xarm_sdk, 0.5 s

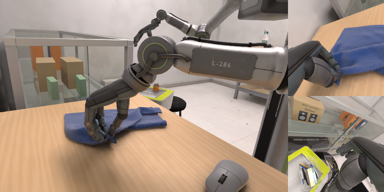R 688 -494 478, 0 0 -100, 100 0 0, 114, tips 18 -13 147, 25 124 148, 5 125 149, -15 125 145, -33 123 122. L 546 539 322, 4 0 -100, -100 6 -4, 0, tips 19 -52 145, 23 -70 150, 4 -64 147, -15 -62 145, -33 -65 130. Camera 371 958 577, 19 -93 -32, -98 -22 5
right.set_servo_cartesian([687.7, -494.1, 477.8, -179.9, 0.1, 90.0])
right.set_gripper_position(850)
right.move_thumb(17.8, -12.6, 147.0)
right.move_index(25.1, 124.1, 148.4)
right.move_middle(4.7, 124.6, 149.1)
right.move_ring(-14.9, 125.1, 144.7)
right.move_little(-33.4, 122.9, 122.4)
left.set_servo_cartesian([546.0, 539.3, 322.5, -177.7, 0.0, -93.7])
left.set_gripper_position(0)
left.move_thumb(18.9, -52.0, 145.3)
left.move_index(23.3, -69.6, 149.9)
left.move_middle(4.2, -64.5, 147.5)
left.move_ring(-15.0, -62.3, 145.0)
left.move_little(-33.3, -64.7, 130.1)

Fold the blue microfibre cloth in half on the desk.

right.set_servo_cartesian([687.4, -494.4, 477.7, -179.9, 0.1, 90.0])
left.set_servo_cartesian([584.7, 508.1, 380.8, -178.6, 0.1, -112.3])
left.move_thumb(22.2, -80.0, 131.2)
left.move_index(23.8, -46.5, 140.8)
left.move_middle(5.4, -56.6, 144.4)
left.move_ring(-15.0, -60.5, 145.0)
left.move_little(-32.3, -62.9, 130.2)
